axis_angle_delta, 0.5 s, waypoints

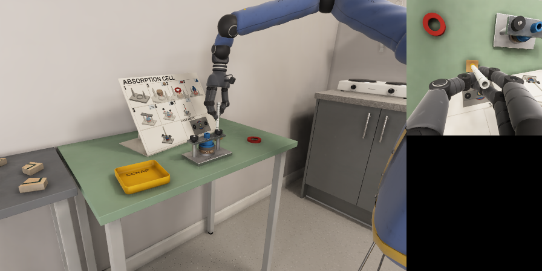R 783 -150 109, -8 16 -98, 18 97 14, 0, tips 0 -5 173, 15 17 179, -15 -1 173. Base. Camera 169 646 359, 62 -71 -33, -75 -66 1

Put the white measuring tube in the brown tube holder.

position: 0.2 0.0 -0.2; gripper: 0.0; thumb: 0.0 2.6 -1.7; index: 0.0 -3.0 -1.4; middle: 0.0 -1.6 -0.9
base: 0.0 0.0 0.0
